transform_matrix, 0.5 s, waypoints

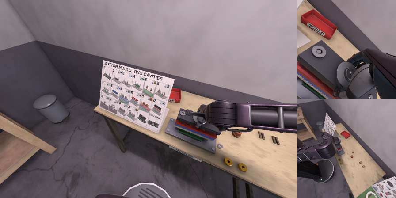R 459 -54 145, -1 2 -100, 100 3 -1, 52, tips 13 10 105, 18 74 107, 4 74 105, -10 74 102, -23 73 92. Base. Camera 125 32 559, 63 30 -72, 43 -90 0
matrix: -0.029 1.000 -0.009 0.459 0.999 0.029 0.021 -0.054 0.021 -0.008 -1.000 0.145; gripper: 0.052; thumb: 0.013 0.010 0.105; index: 0.018 0.074 0.107; middle: 0.004 0.074 0.105; ring: -0.010 0.074 0.102; little: -0.023 0.073 0.092
base: 0.000 0.000 0.000

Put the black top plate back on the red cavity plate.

matrix: -0.029 1.000 -0.008 0.460 0.999 0.029 0.021 -0.054 0.021 -0.007 -1.000 0.143; gripper: 0.037; thumb: 0.014 0.049 0.091; index: 0.017 0.060 0.106; middle: 0.004 0.054 0.101; ring: -0.010 0.067 0.101
